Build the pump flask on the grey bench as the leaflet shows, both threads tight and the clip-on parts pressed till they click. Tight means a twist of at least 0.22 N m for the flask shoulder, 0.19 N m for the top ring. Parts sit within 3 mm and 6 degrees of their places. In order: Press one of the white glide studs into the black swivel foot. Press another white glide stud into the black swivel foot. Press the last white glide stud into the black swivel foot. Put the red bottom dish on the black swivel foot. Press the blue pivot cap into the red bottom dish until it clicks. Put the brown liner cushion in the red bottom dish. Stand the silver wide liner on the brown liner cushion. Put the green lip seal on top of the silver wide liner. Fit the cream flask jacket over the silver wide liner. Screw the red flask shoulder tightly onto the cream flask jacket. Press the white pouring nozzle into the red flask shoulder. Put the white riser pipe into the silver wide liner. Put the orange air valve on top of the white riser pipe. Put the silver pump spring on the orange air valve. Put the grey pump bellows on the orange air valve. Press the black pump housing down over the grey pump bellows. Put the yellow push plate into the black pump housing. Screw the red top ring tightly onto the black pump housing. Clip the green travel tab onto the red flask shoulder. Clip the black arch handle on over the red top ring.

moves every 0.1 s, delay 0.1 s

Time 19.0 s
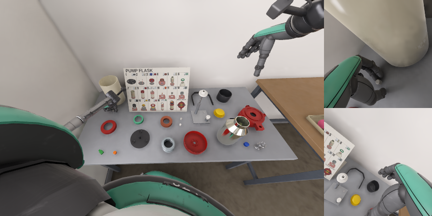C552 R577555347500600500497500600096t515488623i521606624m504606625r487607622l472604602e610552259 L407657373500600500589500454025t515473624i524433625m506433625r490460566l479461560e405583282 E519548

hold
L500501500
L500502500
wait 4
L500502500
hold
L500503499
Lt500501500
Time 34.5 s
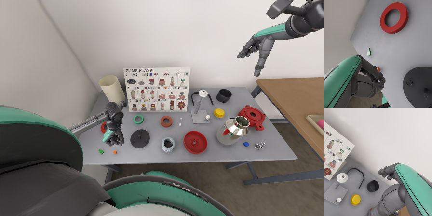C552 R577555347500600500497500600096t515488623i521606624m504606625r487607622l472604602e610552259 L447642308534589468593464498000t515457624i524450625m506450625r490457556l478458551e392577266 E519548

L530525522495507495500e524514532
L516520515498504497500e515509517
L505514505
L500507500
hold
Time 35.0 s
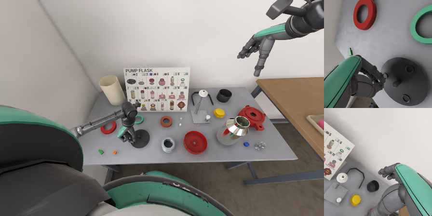C552 R577555347500600500497500600096t515488623i521606624m504606625r487607622l472604602e610552259 L455651313535585461591460494000t515457624i524450625m506450625r490457556l478458551e399581275 E519548

hold
hold
L500500501502500500500
L499501501505500499500
L499501501508500499500
L498501501509499499500
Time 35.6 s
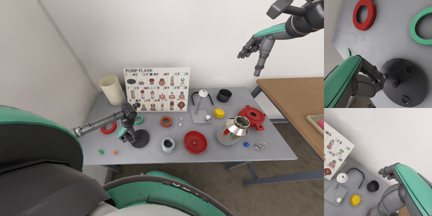C552 R577555347500600500497500600096t515488623i521606624m504606625r487607622l472604602e610552259 L454651314536587465591459492000t515457624i524450625m506450625r490457556l478458551e398581274 E519548

L498502501509499499500
L499502501509500499500
L499503501507500499500
L499505501505500499500
L500507501
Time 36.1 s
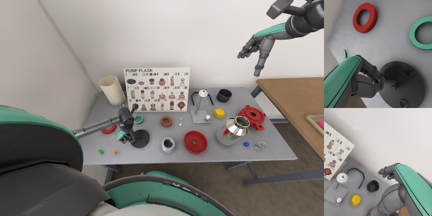C552 R577555347500600500497500600096t515488623i521606624m504606625r487607622l472604602e610552259 L454653315538590478590459487000t515457624i524450625m506450625r490457556l478458551e394578270 E519548

L500508500501500500500
hold
hold
hold
L500496500
L500491500
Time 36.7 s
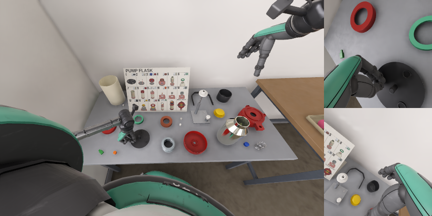C552 R577555347500600500497500600096t515488623i521606624m504606625r487607622l472604602e610552259 L454655315538590479590459486000t515457624i524450625m506450625r490457556l478458551e395579270 E519548

L500488500
L499488499
hold
L500497500
hold
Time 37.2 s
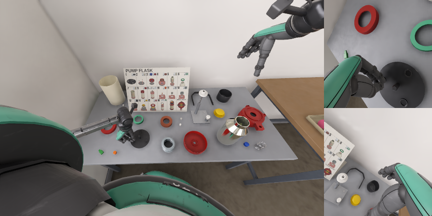C552 R577555347500600500497500600096t515488623i521606624m504606625r487607622l472604602e610552259 L453651315537590479590459486000t515457624i524450625m506450625r490457556l478458551e393577270 E519548

hold
hold
L499500499503500499500
L499500499506500498500
L499500498508500498500
L499500498508500497500
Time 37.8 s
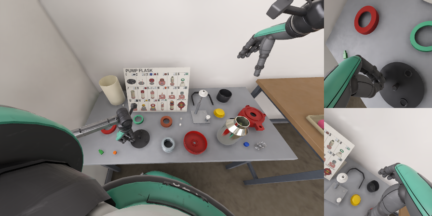C552 R577555347500600500497500600096t515488623i521606624m504606625r487607622l472604602e610552259 L454651315539591484590459484000t515457624i524450625m506450625r490457556l478458551e392575269 E519548

L499500498508500497500
L499501499509500496500
L500501498509499497500e491488496
L499500498509499497500
L499500498509500497500
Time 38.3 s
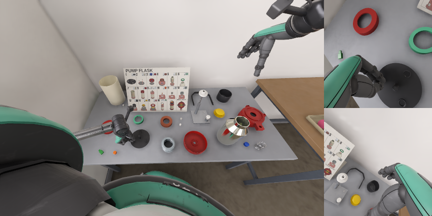C552 R577555347500600500497500600096t515488623i521606624m504606625r487607622l472604602e610552259 L453651315543590496588457478000t515457624i524450625m506450625r490457556l478458551e388571266 E519548

L499501498508500496500
L499501498508500496500
L499501498509500497500
L499501498509500497500
L500500498509500497500
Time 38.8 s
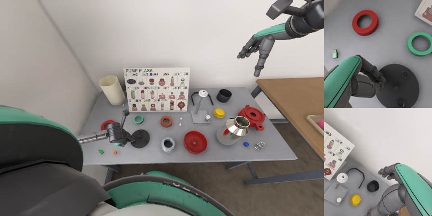C552 R577556347500600500497500600096t515488623i521606624m504606625r487607622l472604602e610552259 L453652314548587510585456471000t515457624i524450625m506450625r490457556l478458551e384565263 E519548

L499500499509499497500
L499501499508499497500e498499488
L499504499506500497500
L500506498504500498500e502507485
L499508499e504511485
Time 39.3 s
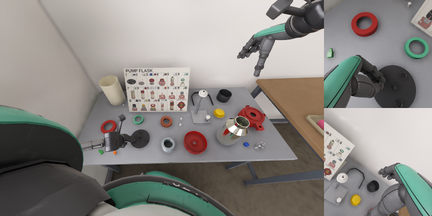C552 R577556347500600500497500600096t515488623i521606624m504606625r487607622l472604602e610552259 L453653314553582521583456465000t515457624i524450625m506450625r490457556l478458551e383565258 E519548

L499508500e505512486
L500506500e503507493
hold
Lm500502499
hold
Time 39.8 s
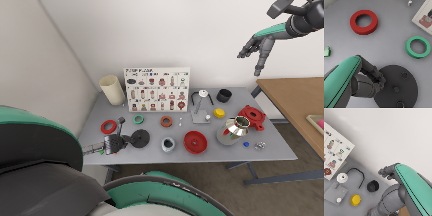C552 R577555347500600500497500600096t515488623i521606624m504606625r487607622l472604602e610552259 L453655314553582522583456465000t515457624i524450625m506451624r490457556l478458551e384567254 E519548

hold
Lt500494498i499503499m500501500r500500501l500500501
L500500499t500502499i500496500m501493501r500501504l501502502e502503494
Lt500512500i501489501m501487501r500502508l500501504
Lt500514501i500486500m500488501r500501506l500501505
Lm500484502l500501503
Li499494500m500483504r500500502l500500502
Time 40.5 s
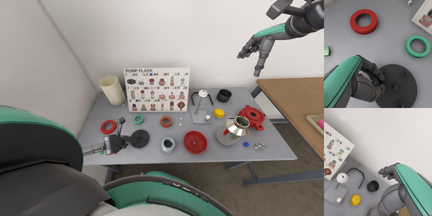C552 R577556347500600500497500600096t515488623i521606624m504606625r487607622l472604602e610552259 L453655314553582522582456465009t515467624i525440626m506446622r490459563l478460555e385568253 E519548

Lm500482504r500500502l501500502
Lm500482505
Lm500482505r500501501
Lm501481506r500501501l500500501
L497503501500500501500m501480506
Lm501479506e502504494
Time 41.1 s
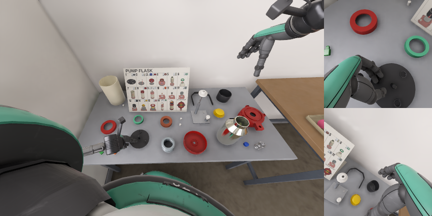C552 R577556347500600500497500600096t515488623i521606624m504606625r487607622l472604602e610552259 L454654314553582522582455465020t515472625i524434626m506440622r490460566l479460558e384568253 E519548

L497500501m501478507l500501501
L497495501m501477507e500501491
L497486501m501477506e499498490
L497477500e496492492
L499473500m500493501l501500500e493487498
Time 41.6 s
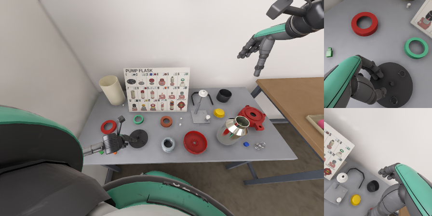C552 R577555347500600500497500600096t515488623i521606624m504606625r487607622l472604602e610552259 L453650314553582522583456465031t515472625i524434626m507419629r490460566l478461560e384568249 E519548

L500477500m499512498e494488502
L501486500m499517497e496492503
Lm500514497
Lm500507498
L500500500
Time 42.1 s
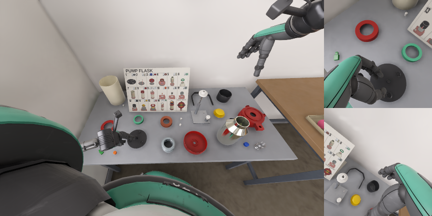C552 R577556347500600500497500600096t515488623i521606624m504606625r487607622l472604602e610552259 L453643314553582522583456465024t515472625i524434626m506433626r490460566l479461560e382564250 E519548

hold
hold
Lt500504500i500494501m500504497
Lt499516502i498481503m499516485
Lt499530501i497469501m499523467
Lt500533498i494470497m500516458
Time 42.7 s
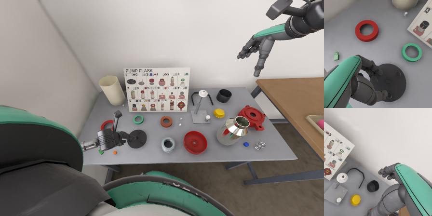C552 R577556347500600500497500600096t515488623i521606624m504606625r487607622l472604602e610552259 L453643314553582522583456465034t515483626i523420629m506447615r490460566l479461560e383564250 E519548

Lt500524496i494481495
Li495491497
Lm500500495
Lm500499496
Lt501499500i499500500
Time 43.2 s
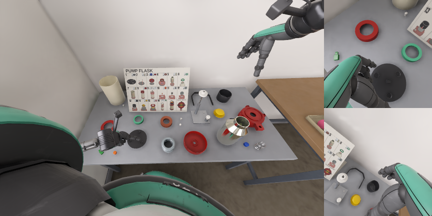C552 R577556347500600500497500600096t515488623i521606624m504606625r487607622l472604602e610552259 L453643314553582522583456465072t514512623i515394624m506457576r490460566l479461560e383564250 E519548

L498499503502504502500i500501500
L496499508503508503500t500498501i500502501
L494500514505515506500t500498501i500502501
L493500519507520509500t500496501i500504501
L491499522509524511500e493480524
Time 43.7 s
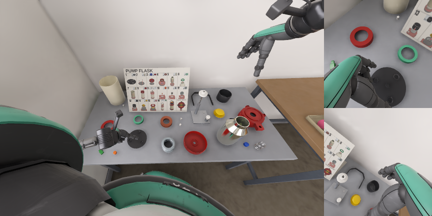C552 R577556347500600500497500600096t515488623i521606624m504606625r487607622l472604602e610552259 L451643319550585518578465448067t515509624i515398625m506456574r490460566l479461560e381560254 E519548

L491499523510526511500t500496500e494477525
L491499523509526511500t500498500e495477524
L491499523509526511500t500494501i500501500m500500498r500500499l500500499e497478522
L490500523510525511500t500496500i500499499m501500500r500500501l500499500e498478522
L490499523510526511500t500495500r500500501l500500501e500479521
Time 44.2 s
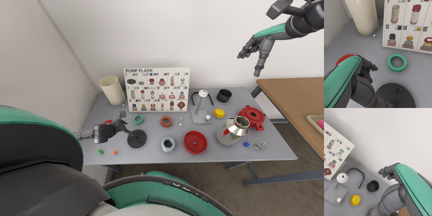C552 R577556347500600500497500600096t515488623i521606624m504606625r487607622l472604602e610552259 L446642329540591512554487417056t515503625i515407627m506456573r490460566l479461559e379551264 E519548

L490499523509526511500i500495498m500500501l500500501e501481519
L491500522509526511500t500496500i500498498e501488512
L491499523510525511500i500502498r500500499e500497502
L490499522510525511500t500496500i500504498e499500497
L490499522510525511500i500497500e500502498
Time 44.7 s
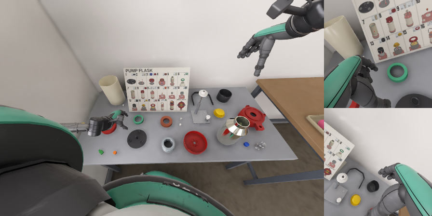C552 R577555347500600500497500600096t515488623i521606624m504606625r487607622l472604602e610552259 L440642341526596512508510401049t515497625i515409625m506456574r490460566l479461560e379544271 E519548

L490499522509526511500t500490500i500503501m500500498r500500498l500500498e501503500
L491500522509526511500t500497500i500504500m499500500r500499500l500500499e501502502
L491500522510525511500t500496500i500508499m500500501r500500501e502504504
L492500522510525510500t500501500i500502500m500500501r500500501l500500501
L491500522509526510500t500494500i500501500m501500499r500500499l501500500
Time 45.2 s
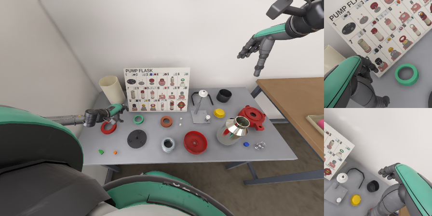C552 R577556347500600500497500600096t515488623i521606624m504606625r487607622l472604602e610552259 L435642352514597518462522410040t515490625i515414626m506456574r490460566l478461559e379545272 E519548

L491500522509526511500t500499500i500502500m501500500r499500500l501500500
L491500522510526511500t500497500i500506500m500500501r500500501
L491500522510526511500t500497500i500504500m500500501r500500501
L491500522510525511500i500506500
L491500522510525511500t500497500
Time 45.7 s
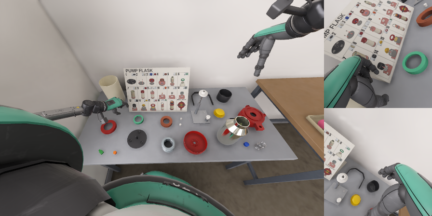C552 R577555347500600500497500600096t515488623i521606624m504606625r487607622l472604602e610552259 L430642364506595530423523441033t515486625i515419626m507456575r490460566l479461559e382553274 E519548

L490500522509526511500t500497500i500505500
L490500522509526511500t500496500i500506500
L490500522509526511500t500496500i500506500
L490501522510525511500t500496500i500506500
L489500522510525511500t500496500i500506500
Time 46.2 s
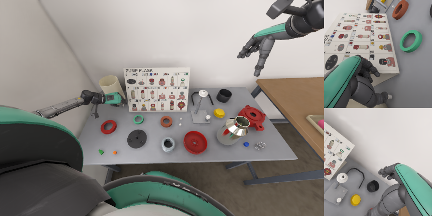C552 R577555347500600500497500600096t515488623i521606624m504606625r487607622l472604602e610552259 L424642375504590542402512484023t515480625i515428626m507456575r490460566l479461559e389564280 E519548

L490504520509523510500t500496500
L492507517507520509500t500495500
L496512511504513506500t500498499i500503499m500500499
L499513505t500494498i500507498m500500498r500500498l500500499
L500509500t500498500i499500500m499500500r500500499l500500501
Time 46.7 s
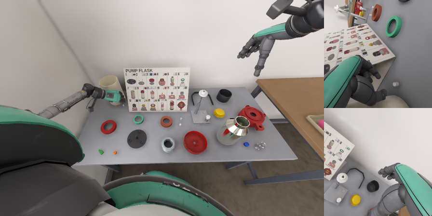C552 R577555347500600500497500600096t515488623i521606624m504606625r487607622l472604602e610552259 L421646382507587550401500513013t515474624i516435625m507456574r490460566l479461559e398570289 E519548

L500503499r500500501l500500501
Lm500500501r500500501
hold
Li500499500
L499502501
L498505503
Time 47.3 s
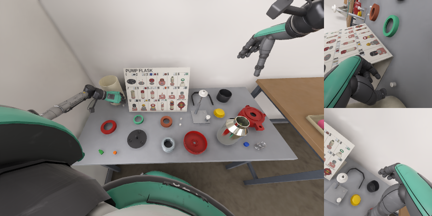C552 R577555347500600500497500600096t515488623i521606624m504606625r487607622l472604602e610552259 L421647382506587550401500512014t515474624i515433626m506457574r490460566l479461560e399571289 E519548

L498509504
L499514504
L499517503
L500518501
L500516500
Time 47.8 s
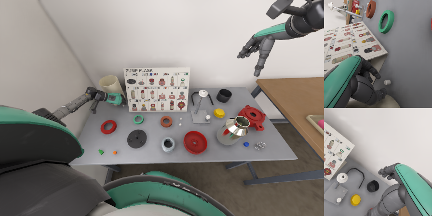C552 R577555347500600500497500600096t515488623i521606624m504606625r487607622l472604602e610552259 L420654384507587550401500513014t515473624i515433626m506456574r490460566l479461560e405574293 E519548

L500513500
L499509500
L500504500
hold
hold
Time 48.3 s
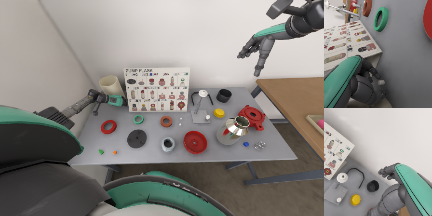C552 R577555347500600500497500600096t515488623i521606624m504606625r487607622l472604602e610552259 L420657384506586550401500512014t514473624i515433625m506456574r490460566l479461560e408575296 E519548

hold
L499501499
L500498499t502500500
hold
L500498500
